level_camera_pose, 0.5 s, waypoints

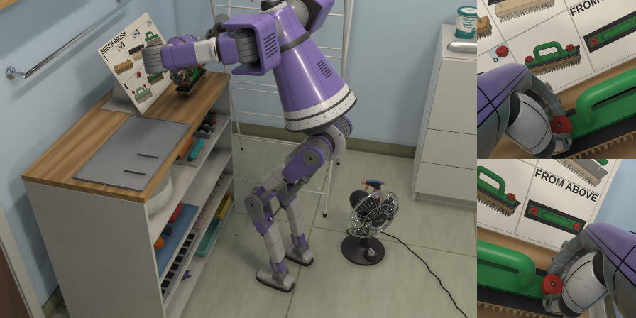R -207 1013 2108, -8 98 -15, -86 0 51, 23, tips 14 28 124, 24 66 125, 6 65 125, -10 40 66. L -259 1014 1951, 4 99 16, 97 0 -25, 19, tips 17 -29 124, 24 -64 125, 6 -62 124, -10 -41 63. Base. Camera 1081, -2 59 81, 100 3 0
R448753777492598485414500551023t500500500i500500500m500500500r500500500 L435753738504599516597500475019t500500500i500500500m500500500r500500500 B500500500

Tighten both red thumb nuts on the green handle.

R448753777484599494465500594005t502515496i499492498m499492498r500500494 L434753738514599510559500419004t498488497i499509498m500505498r500499494
